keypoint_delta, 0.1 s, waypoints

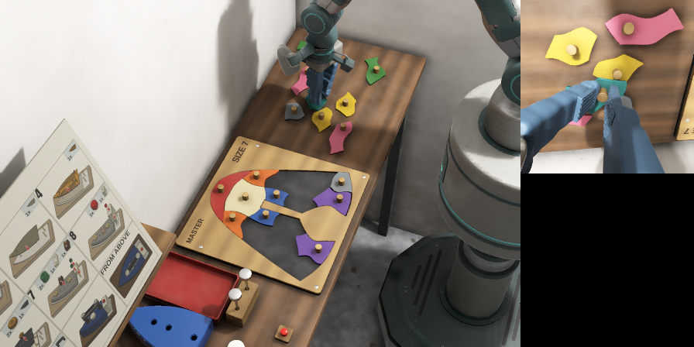R 80 1281 1264, -3 100 -3, -69 -5 -73, 13. Camera 1336, -4 78 63, 100 5 0

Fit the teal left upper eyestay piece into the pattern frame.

R466499415493499497510499496
